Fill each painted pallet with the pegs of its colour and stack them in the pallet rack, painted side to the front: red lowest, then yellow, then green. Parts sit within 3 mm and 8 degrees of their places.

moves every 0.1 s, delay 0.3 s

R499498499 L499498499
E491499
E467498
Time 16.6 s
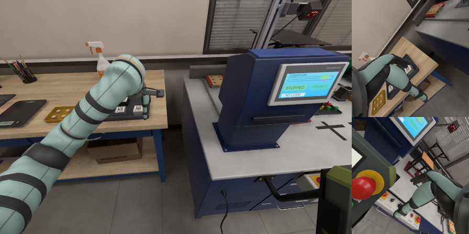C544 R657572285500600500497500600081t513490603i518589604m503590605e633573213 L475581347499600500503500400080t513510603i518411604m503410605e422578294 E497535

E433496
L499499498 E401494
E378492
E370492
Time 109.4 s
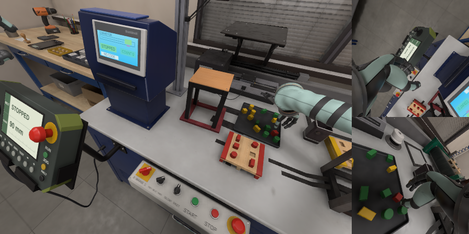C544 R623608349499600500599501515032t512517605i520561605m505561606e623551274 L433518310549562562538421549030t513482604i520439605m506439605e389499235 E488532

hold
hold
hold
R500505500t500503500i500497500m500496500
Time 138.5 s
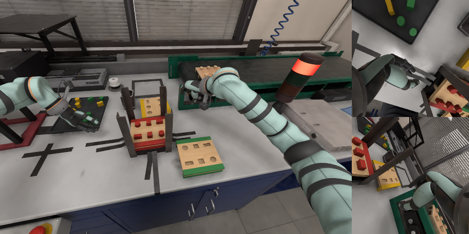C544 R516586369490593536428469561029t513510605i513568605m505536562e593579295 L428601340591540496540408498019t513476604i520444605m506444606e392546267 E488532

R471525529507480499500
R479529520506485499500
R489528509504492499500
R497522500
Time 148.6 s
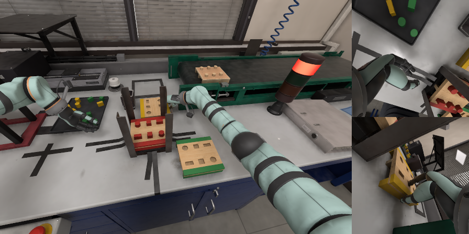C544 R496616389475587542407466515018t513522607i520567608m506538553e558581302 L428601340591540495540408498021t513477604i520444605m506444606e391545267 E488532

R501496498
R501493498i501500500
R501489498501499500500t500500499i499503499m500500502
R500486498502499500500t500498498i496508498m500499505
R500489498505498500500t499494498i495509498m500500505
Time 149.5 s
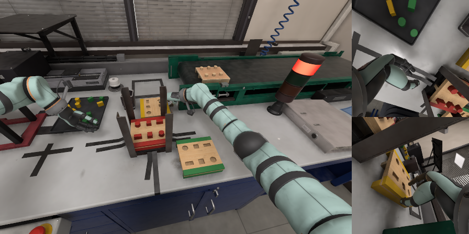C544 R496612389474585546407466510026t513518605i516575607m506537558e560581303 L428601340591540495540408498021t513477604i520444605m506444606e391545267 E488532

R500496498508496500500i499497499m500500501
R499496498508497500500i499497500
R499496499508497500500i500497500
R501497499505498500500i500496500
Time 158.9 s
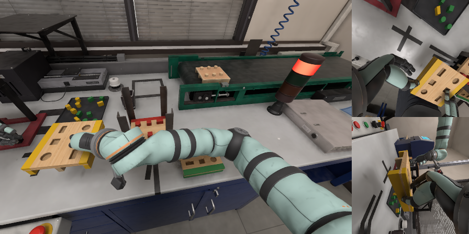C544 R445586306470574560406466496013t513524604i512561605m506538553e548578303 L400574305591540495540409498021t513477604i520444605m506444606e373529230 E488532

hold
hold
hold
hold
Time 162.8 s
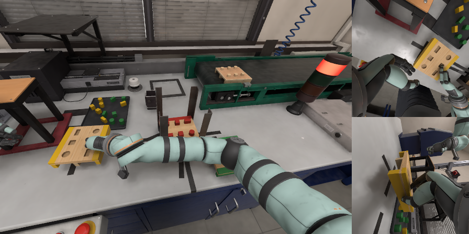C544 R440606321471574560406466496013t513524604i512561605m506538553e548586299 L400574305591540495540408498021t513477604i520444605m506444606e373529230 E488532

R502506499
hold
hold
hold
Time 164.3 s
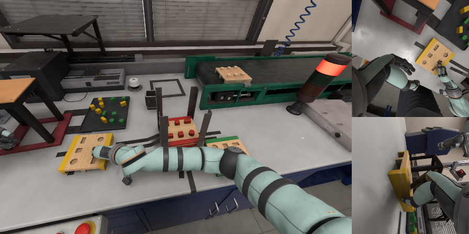C544 R440617321470574560406466496014t513523604i512561605m506538553e548592296 L398576302588547497547412500026t513480605i520441605m506441606e373529228 E488532

R503461500499501500500t500499500i500502500 L473521453496493532500
R512453501496504500500t500491500i500505500m500499504 L473522453496493532500
R521447501492508499500t500492500i501503500m500498506e507473514 L473522454496493532500
R529444502489511499500i501501500m500499507e509470515 L474522455496493531500
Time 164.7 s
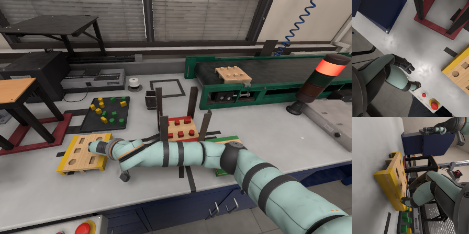C544 R440608321470574560406466496017t513521604i512564605m506538553e548588299 L386585284563578502578438509032t513483605i520439605m506438606e372527213 E488532

R535445502487513499500m500500505e511469513 L477520458496494529500
R537445502486514499500m499501504e512466512 L482516467496495523500
R537445502486514498500 L488510477498496516500
R537446503486514498500m500500501 L494505487499498509500
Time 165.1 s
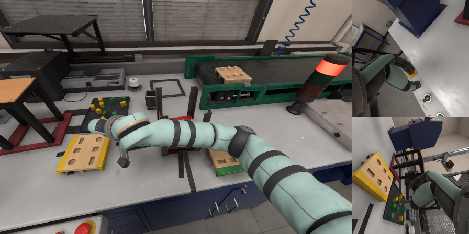C544 R450585322478582553407467513025t513513604i513567605m506536559e551577304 L372596264520598502596480521032t513483605i520439605m506438606e373527198 E488532

R538445503486515498500
R538445502485515498500
R538444502485514499500
R538444502486514499500
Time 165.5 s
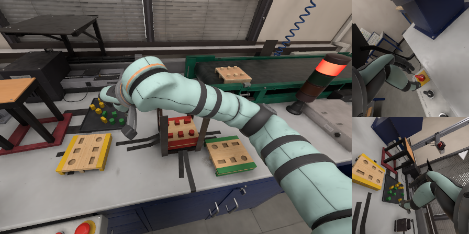C544 R466562323489592538411474538026t513513604i513566605m505537562e557561309 L366601256500600501597500525032t513483605i520439605m506438606e374526195 E488532

R538445503486514498500
R537447503486514498500
R535450502487513499500
R527460501490510500500
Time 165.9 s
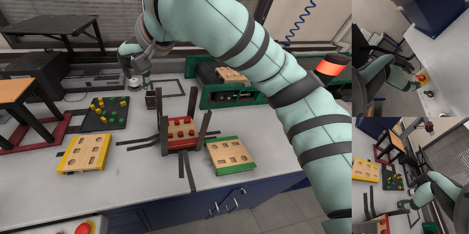C544 R482539323497598520421485560026t513513604i513566605m505536562e566538309 L366601256500600500597500525032t513483605i520439605m506438606e374526195 E488532

R519473501493507500500
R511485500496504499500
hold
hold
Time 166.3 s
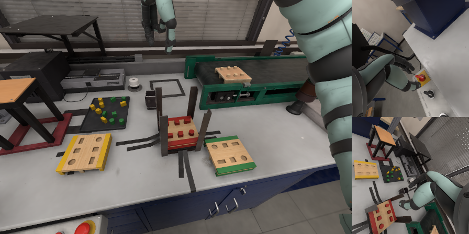C544 R495520323499600502433498574026t513513604i513566605m505536562e573519303 L366601256500600500597500525032t513483605i520439605m506438606e374526195 E488532

hold
L501498499
B499501494
B499503483
B498504470
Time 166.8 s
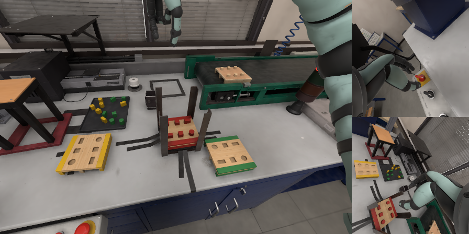C544 R497518323500600500435500576026t513513604i513566605m505536562e574516301 L366601256500600500597500525032t513483605i520439605m506438606e374526195 E488532

B496505459
B496507449
B495509440
B494509434
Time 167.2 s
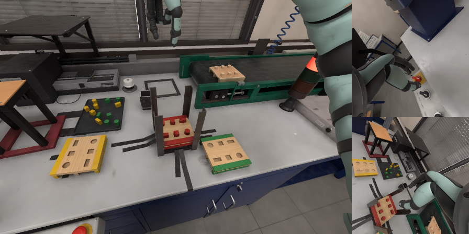C544 R497518323501600500435500576026t513513604i513566605m505536562e574516301 L366601256500600500597500525032t513483605i520439605m506438606e374526195 E488532

B494510429
B495510425
B494510425
B494510426
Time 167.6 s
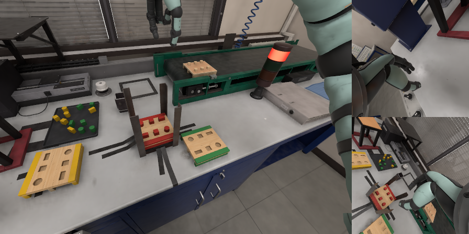C544 R497518323500600500435500576026t513513604i513566605m505536562e574516301 L366601256500600500597500525032t513483605i520439605m506438606e374526195 E488532

B495510430
B495509436
B495508443
B496507452
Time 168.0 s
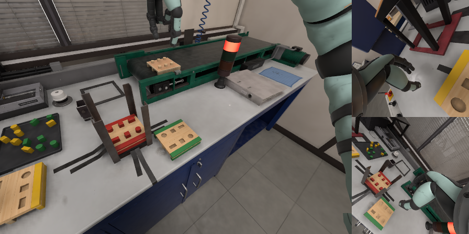C544 R497518323500600500435500576026t513513604i513566605m505536562e574516301 L366601256500600500597500525032t513483605i520439605m506438606e374526195 E488532

B497505462
B498503474
B499502486
hold
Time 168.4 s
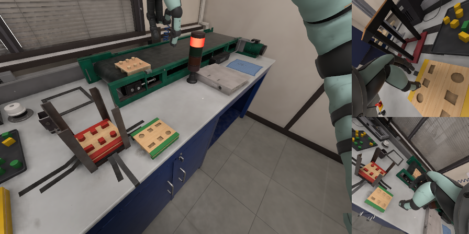C544 R497518323500600500435500576026t513513604i513566605m505536562e573516301 L366601256500600500597500525032t513483605i520439605m506438606e374526195 E488532

hold
hold
L501498499
hold
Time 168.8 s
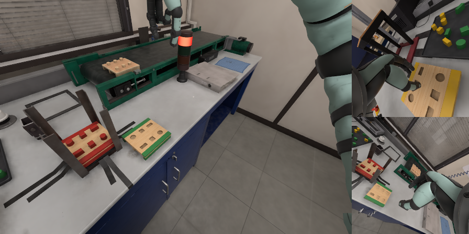C544 R497518324500600500435500576026t513513604i513566605m505536562e573516301 L366601256500600500597500525032t513483605i520439605m506438606e374526195 E488532

hold
E508500
E530500
E562501
E595502
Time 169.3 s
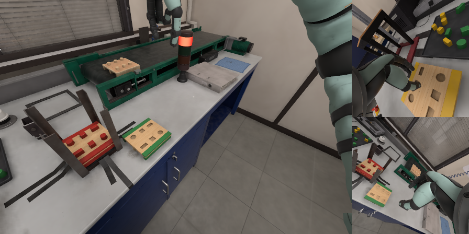C544 R497518323500600500435500576026t513513604i513566605m505536562e574516301 L366601256500600500597500525032t513483605i520439605m506438606e374526195 E489532

E620502
E634502
E634503
E620503
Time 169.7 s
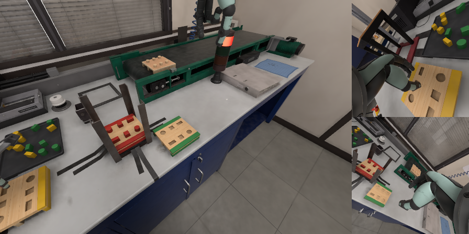C545 R524518321500600500458500591026t513513604i513566605m505536562e592515278 L380601292500600500600500497032t513483605i520439605m506438606e371526231 E505532

E593502
E557501
hold
hold
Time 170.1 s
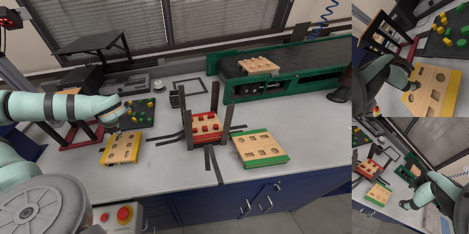C543 R571519294500600500512500599026t513513604i513566605m505536562e606516222 L434601346500600500583500445032t513483605i520439605m506438606e394527299 E537533

hold
hold
hold
hold
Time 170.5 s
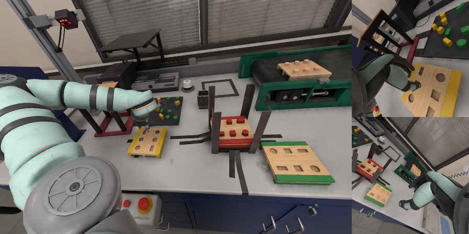C541 R580519283500600500526500596026t513513604i513566605m505536562e604517207 L451602354500600500575500434032t513483605i520439605m506438606e405528314 E546533

L501499511t500501500i500498500m500499500
L503499525
L505500538i500499500
L506501549
L507501555
L507500558
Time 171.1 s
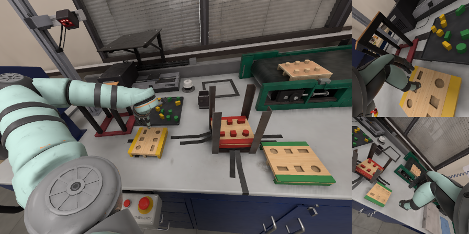C541 R580519283500600500526500596026t513513604i513566605m505536562e604517207 L452602360500600500575500434034t513484605i520437605m506437606e407528316 E546533

L507500558
L507500558
L507500558
L507501557
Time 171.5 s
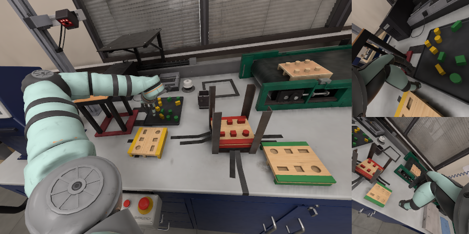C541 R580519283500600500526500596026t513513604i513566605m505536562e604517207 L455603384500600499575499434034t513484605i520437605m506437606e417532326 E546533

L507506550
L505511540
L503516522
L501518507
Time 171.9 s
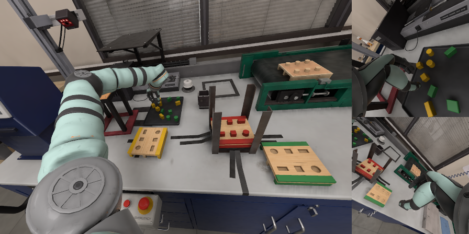C541 R580519283500600500526500596026t513513604i513566605m505536562e604517207 L458605410500600498575499434034t513484605i520437605m506437606e433539336 E546533

L500510500
L500502498
hold
hold
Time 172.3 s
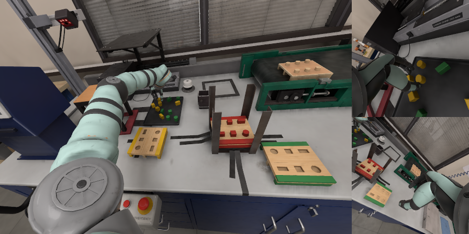C542 R580519283500600500526500596026t513513604i513566605m505536562e604517207 L460612421500600499575499434034t513484605i520437605m506437606e445548340 E546533

hold
hold
L499504498t500494500i500506500m500506500
L498510498i500511500
L498510499t500494500i500505500m500506500
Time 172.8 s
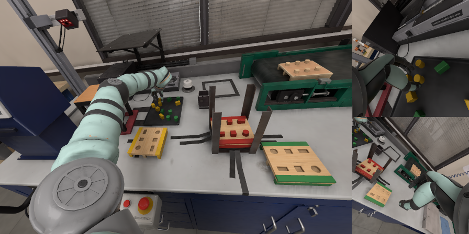C542 R580519283500600500526500596026t513513604i513566605m505536562e604517207 L460613422500600500575500434034t513484605i520437605m506437606e445549340 E546533

L499506499t500495500i500505500m500506500
L500502498t500495500
Lt500496499i499503499m500502499
Lt501491497i499505498m499504498
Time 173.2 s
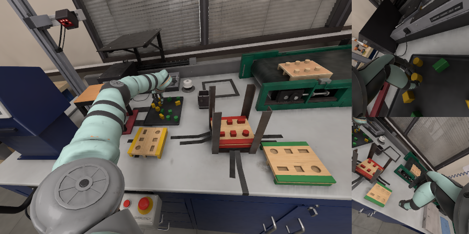C542 R580519283500600500526500596026t513513604i513566605m505536562e604517207 L459617422500600500575500434022t513479605i520445605m506443606e446551340 E546533

L500496498t501488496i499507498m499506497
L500487498t501488496
L500475498t501488496i499507498
L500464494
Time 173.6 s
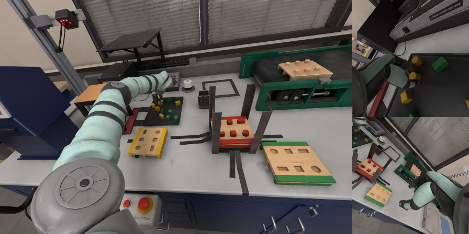C541 R580519283500600500526500596026t513513604i513566605m505536562e604517207 L459618422500600500575500434016t513476604i520447605m505446605e446552340 E546533

L501461487i499507498m500506498
L502473470
L503488452
L503495443
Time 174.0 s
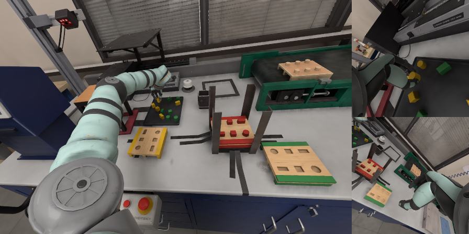C542 R580519283500600499526500596026t513513604i513566605m505536562e604517207 L459609421500600500575500434015t513474604i520447605m505447605e443546339 E546533

L503497441
L504499441
L504499441
L504498442
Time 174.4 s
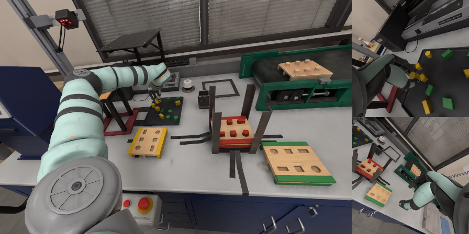C542 R580519283500600500526500596026t513513604i513566605m505536562e604517207 L461602403500600502575501433015t513474604i521447605m505447605e429536333 E546533

L504499442
L503501447
L503504455
L502511471
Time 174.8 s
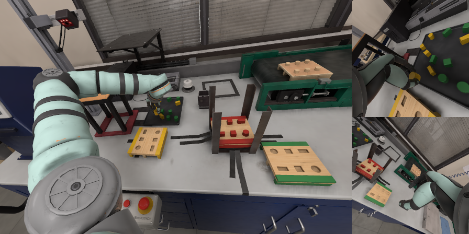C541 R580519283500600499526500596026t513513604i513566605m505536562e604517207 L462602378500600502575501433015t513474604i521447605m505447605e418532327 E546533

L500515487
L500510495
hold
hold
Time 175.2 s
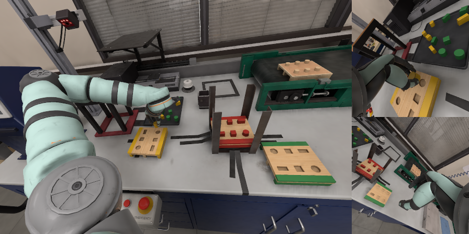C541 R580519283500600500526500596026t513513604i513566605m505536562e604517207 L463605360500600501575501433015t513474604i521447605m505447605e415531325 E546533

Lt500489497i498507498
L500499499
L499503499501500499500
L499506498
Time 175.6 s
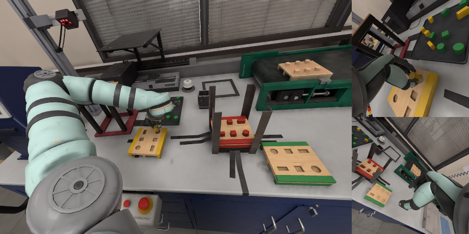C541 R580519283500600500526500596026t513513604i513566605m505536562e604517207 L463608359500600500575500434015t513474604i521447605m505447605e416532325 E546533

L499506499501500499500
L499505499
L500504499501500500500
L500504499
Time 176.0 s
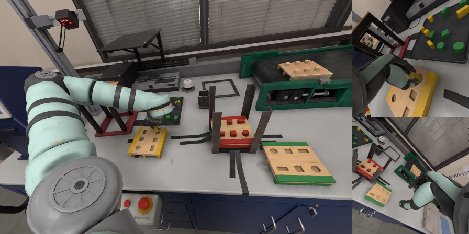C541 R580519283500600500526500596026t513513604i513566605m505536562e604517207 L463610359501600501575500434015t512475604i520448605m505447605e416532325 E546533

hold
L500499498
hold
hold
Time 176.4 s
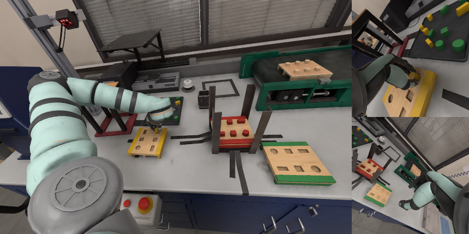C541 R580519283500600500526500596026t513513604i513566605m505536562e604517207 L463613359501600502575500434015t512475604i520448605m505447605e416533326 E546533

Lt500491498i499505499m500504499
Lt500497499i500502499m500501499
Lt500501500i500499500m500499500
Lt500501500i500499500m500499500
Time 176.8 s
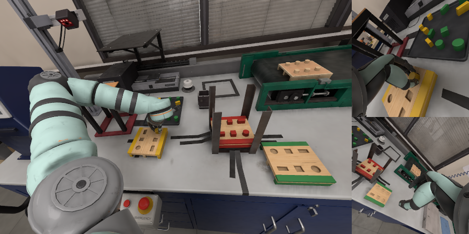C541 R580519283500600500526500596026t513513604i513566605m505536562e604517207 L463613359501600502575500434015t512475604i520448605m505447605e417533326 E546533

Lt500502500i500498500m500498500
Lt500502500i500498500m500498500
Lt500505500i500494500m500495500
hold
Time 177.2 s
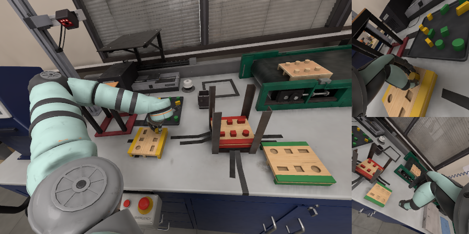C541 R580519283500600500526500596026t513513604i513566605m505536562e604517207 L463613359501600502575500434018t512476604i520446605m505445605e416533326 E546533

Lt501503500
hold
L500497499
L500487499
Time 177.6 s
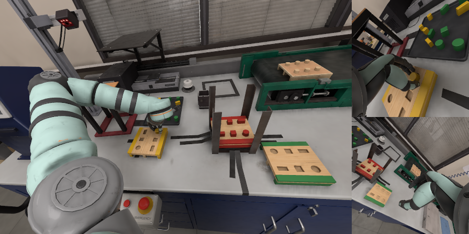C541 R580519283500600500526500596026t513513604i513566605m505536562e604517207 L463613359501600502575500434027t512480604i520441605m505441605e416533326 E546533

L501477501500501500500
L505474511500505500500
L510477523500508500500
L516486537500509500500
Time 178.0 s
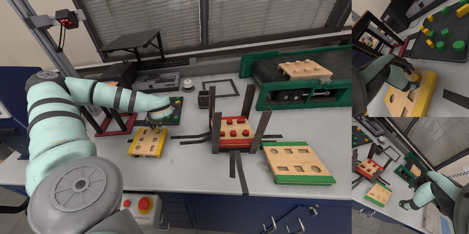C541 R580519283500600500526500596026t513513604i513566605m505536562e604517207 L463609359501600502575500433029t513481604i520440605m505440605e416532325 E546533

L519495548500510500500e522504516
L521498552501511500500
L522497553501512500500
L521498552501512500500
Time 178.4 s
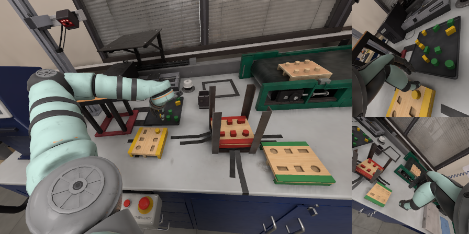C541 R580519283500600500526500596026t513513604i513566605m505536562e604517207 L468602372502600500566499425029t513481604i520440605m505440605e417532326 E546533

L521498552501512500500
L521498552501512500500
L521501550502512500500
L516510539502510500500
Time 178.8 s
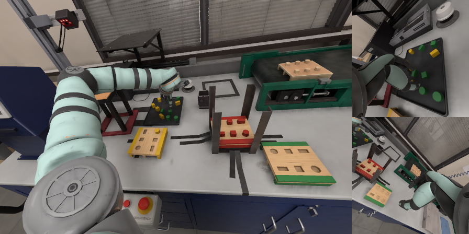C541 R580519283500600500526500596026t513513604i513566605m505536562e604517207 L478602396501600499552499415029t513481604i520440605m505440605e429535333 E546533

L511518526502507501500
L505522512502504500500
L501520503501502500500
L500511499501501500500
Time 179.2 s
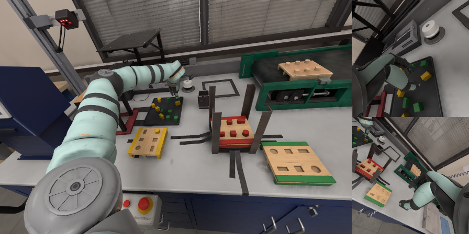C542 R580519283500600500526500596026t513513604i513566605m505536562e604517207 L486606415500600499538499408029t513482604i520440605m505440605e444541339 E546533

hold
L500499498
hold
L500499499t500498500i500503500m500503500
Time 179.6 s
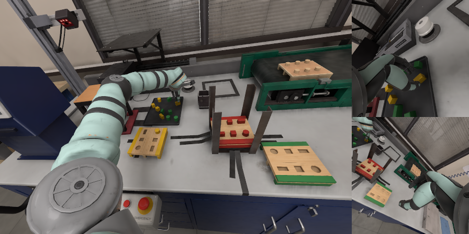C542 R580519283500600500526500596026t513513604i513566605m505536562e604517207 L487613417500600500535500406029t513482604i520440605m505440605e448547340 E546533

L499504499500501500500t500492500i500508500m500508500
L499510499500502500500t500495500i500505500m500504500
L500510499t500495499m500502499
L500506498t500500501i500502500m500502500
